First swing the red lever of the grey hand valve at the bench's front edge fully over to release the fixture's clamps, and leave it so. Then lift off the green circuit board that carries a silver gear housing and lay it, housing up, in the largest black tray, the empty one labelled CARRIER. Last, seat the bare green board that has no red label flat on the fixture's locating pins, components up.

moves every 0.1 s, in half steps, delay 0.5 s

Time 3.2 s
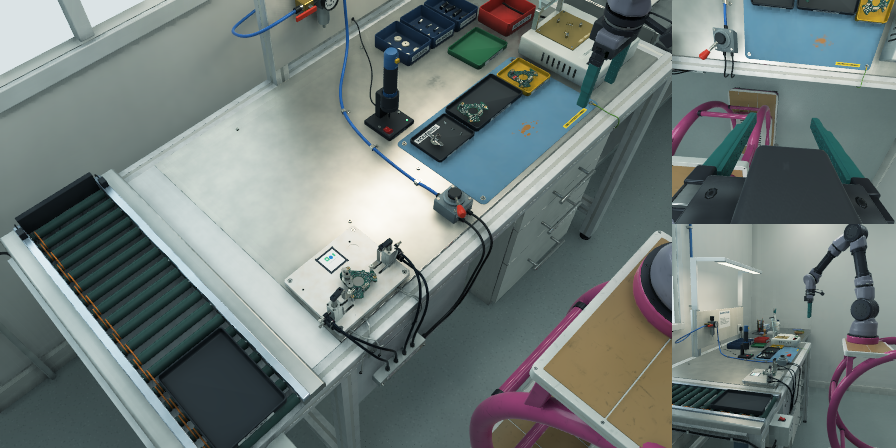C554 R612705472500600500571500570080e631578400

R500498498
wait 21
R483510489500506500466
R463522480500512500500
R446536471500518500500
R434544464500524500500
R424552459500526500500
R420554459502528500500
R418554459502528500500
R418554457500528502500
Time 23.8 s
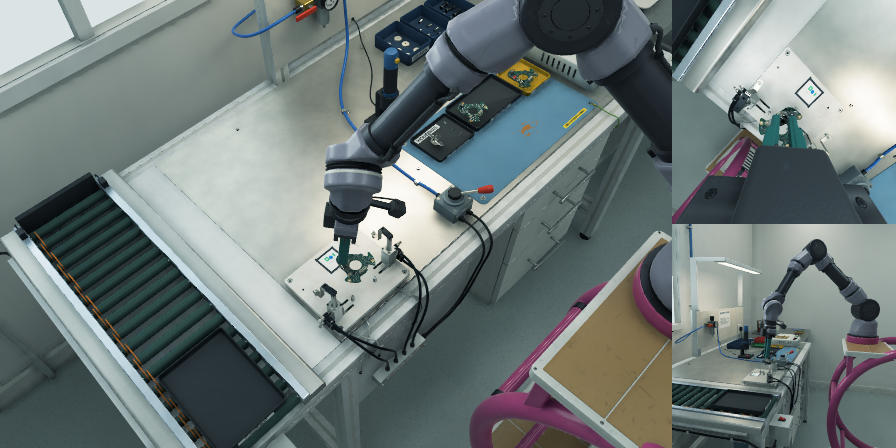C554 R492742408490599501511500599012e566609410

R424500423
R424500425
R426502426
R426502424
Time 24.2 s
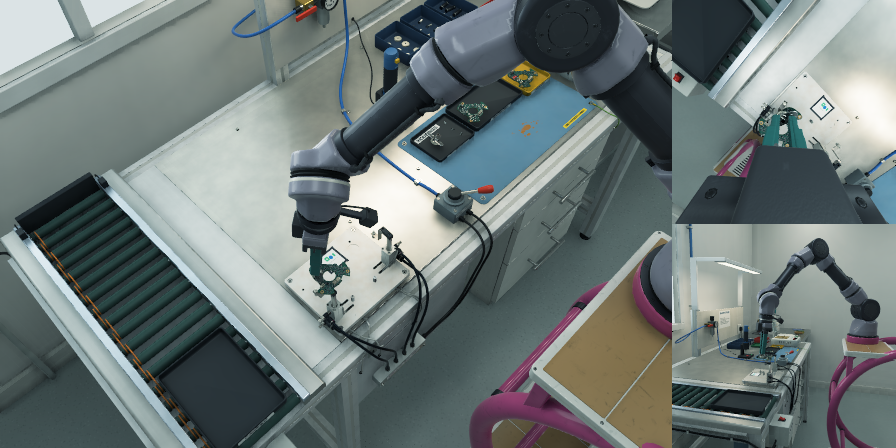C554 R477738394491600501511500599012e558613402

R424504423
R426516426
R432532432
R441552440
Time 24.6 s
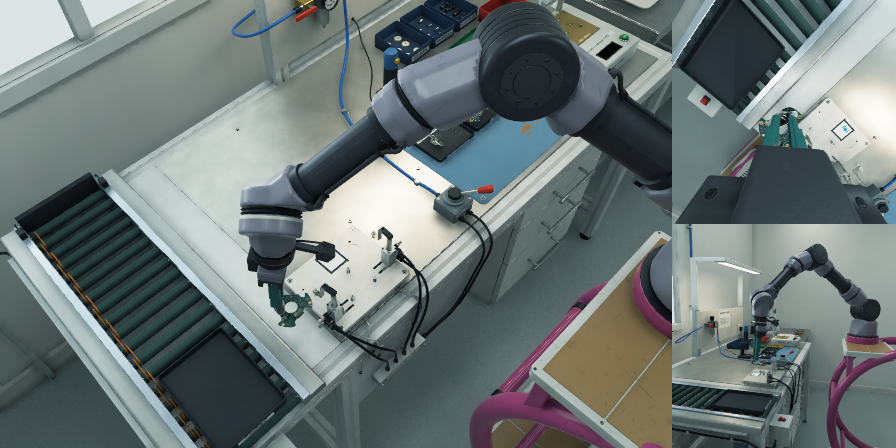C554 R461739378491600501511500599012e548624392

R455570453
R470576468
R483568481
R492550492
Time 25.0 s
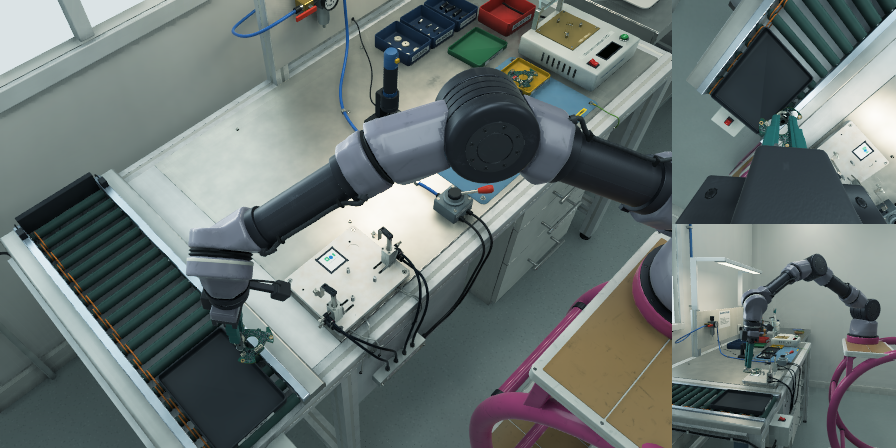C554 R445743363491600501511500599012e538640380

R496532496
R500522498
R502516498
hold
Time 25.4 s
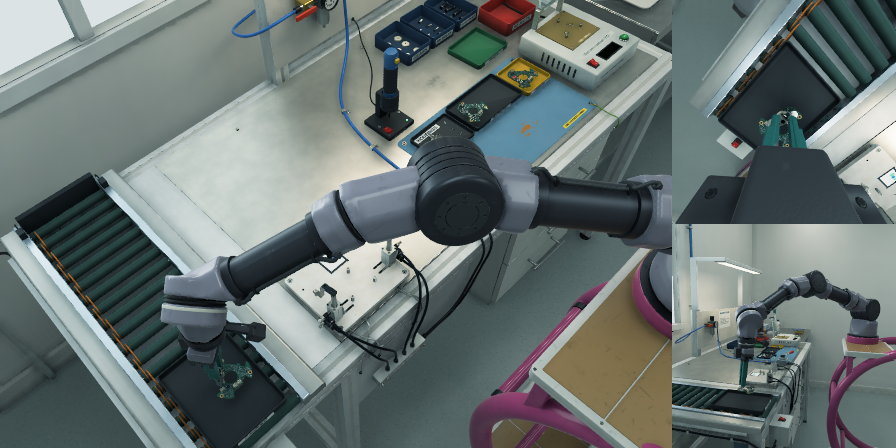C554 R437759355491600501511500599012e531658373

R502500500
hold
hold
hold
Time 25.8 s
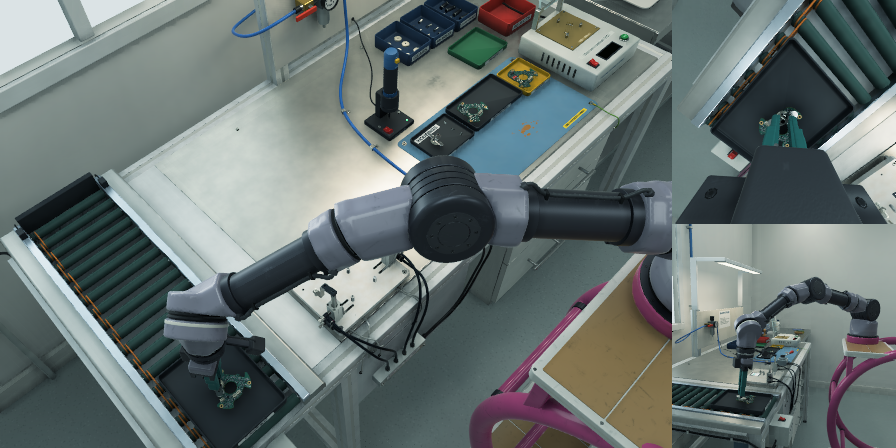C554 R437765354490600501511500599012e530663373

hold
hold
hold
R504496500
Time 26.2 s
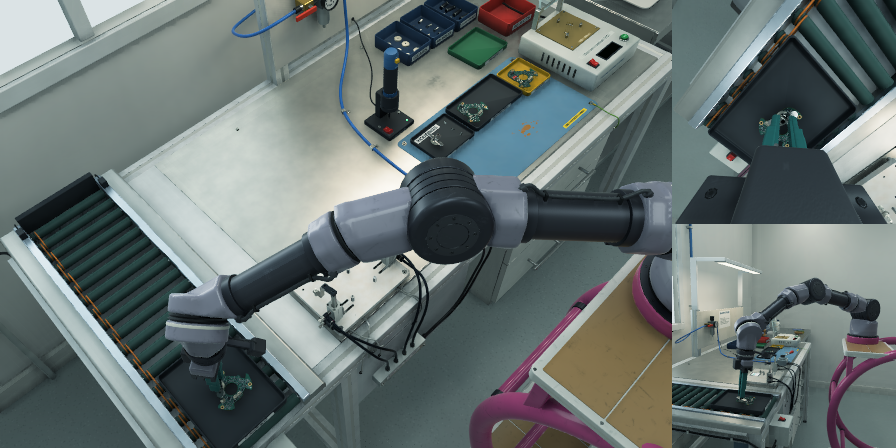C554 R436765355490599501511500599012e530663373

hold
R502496500
hold
hold
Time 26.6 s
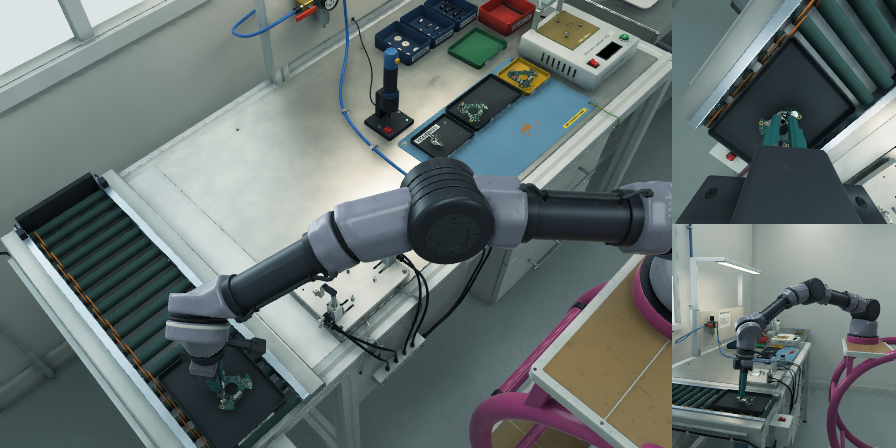C554 R436765355490599501511500599012e530663373

hold
hold
hold
hold
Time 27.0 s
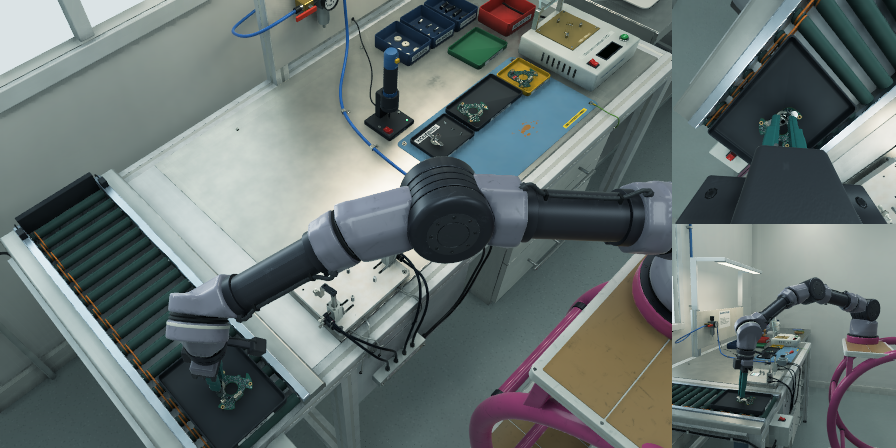C554 R437765355490599501511500599012e530663373

hold
hold
R502496500500500500515
R502496500500500500511
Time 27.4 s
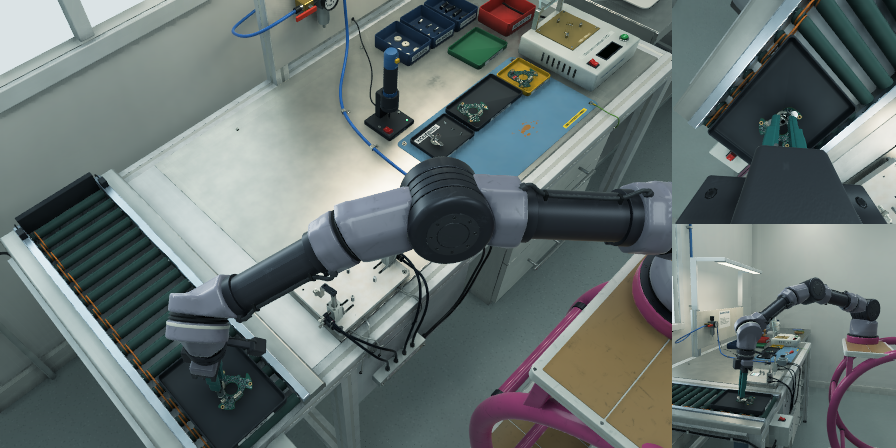C554 R437765355490599501511500599012e530663373

hold
hold
hold
R506478502
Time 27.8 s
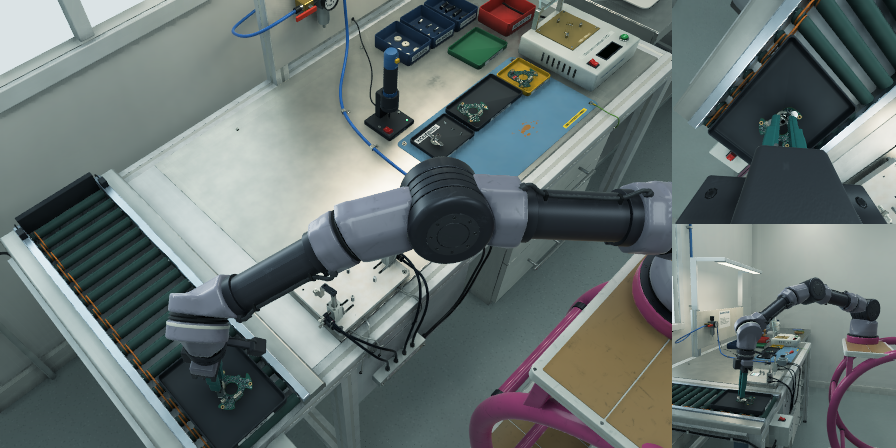C554 R437765355490600501511500599012e530663373

R512452505e509458517
R521428519500502502500
R532418536500504500540
R543416553500506500540
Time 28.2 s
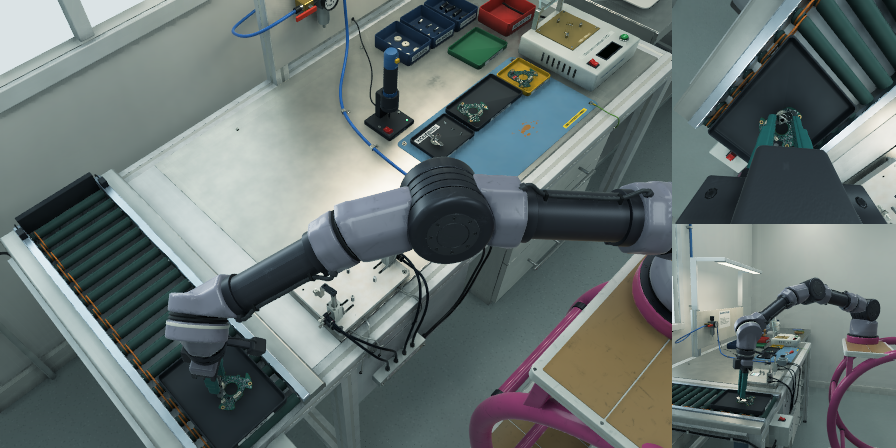C554 R437765355490600501511500599023e530663373

R552424563498508498540
R560444576498508498540
R565466584498510498540
R569484590500512498517
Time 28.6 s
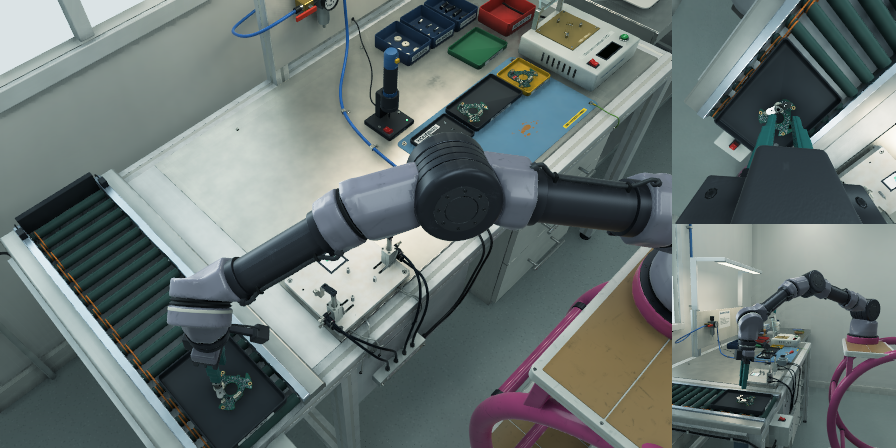C554 R440753359489599501512500599023e534650378

R569494590500512498500
R569500590498512498500
R569500590498512496500
R569500590498512496500
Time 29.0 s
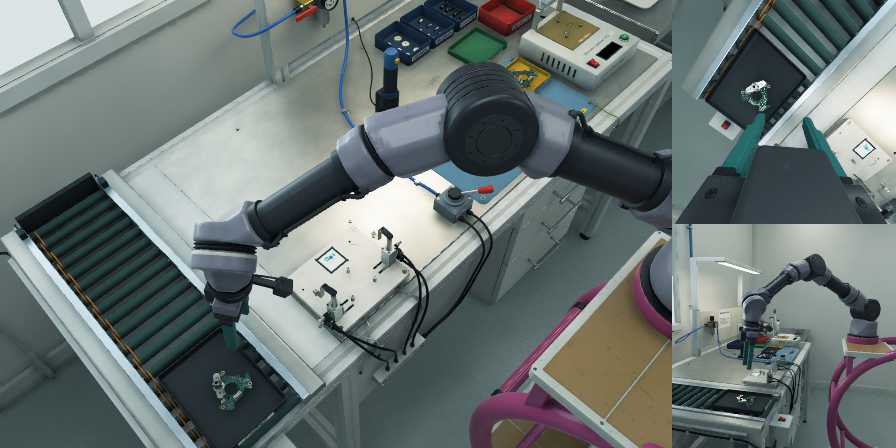C554 R452741374490599501518501598063e543631389

R569500590500512498500
R569500592500512498500
R567500590498512498500
R567500590498512498500e541480555
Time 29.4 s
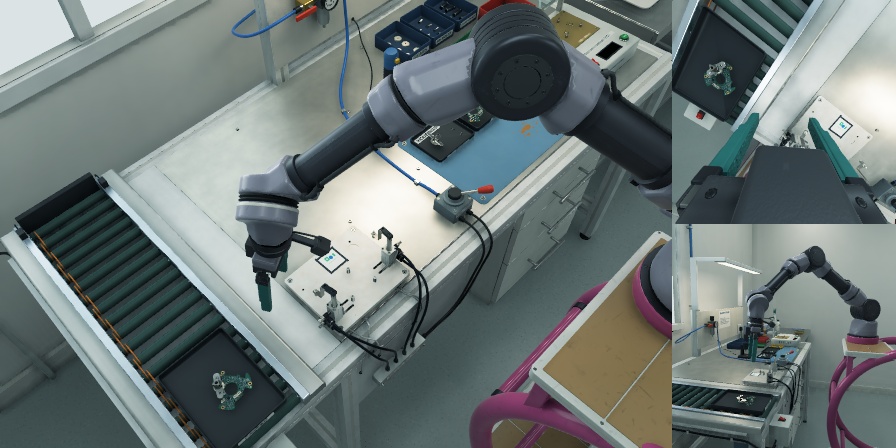C554 R467741394491600501527501596073e551621400

R569500590500512498500
R567500590500512498500
R567500590500512498500
R567500590500512498500
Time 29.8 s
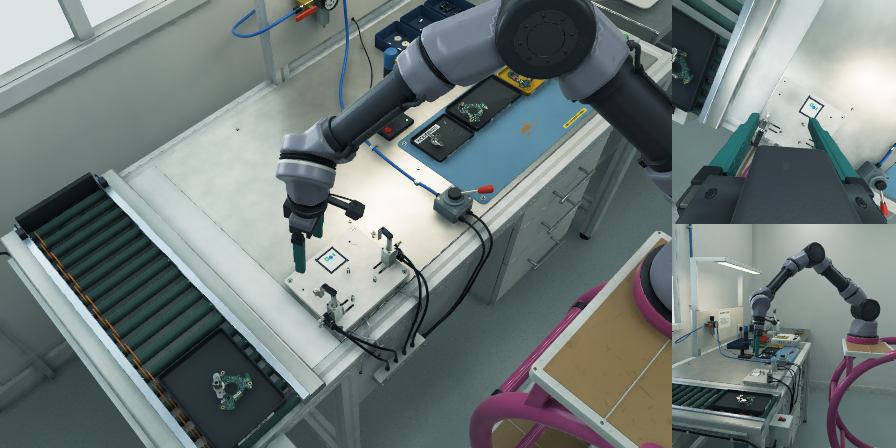C554 R481742413493600501536502593073e560615410

R569500588498512498500
R569500590498512498500
R567500590500512498500
R567500590500512498500
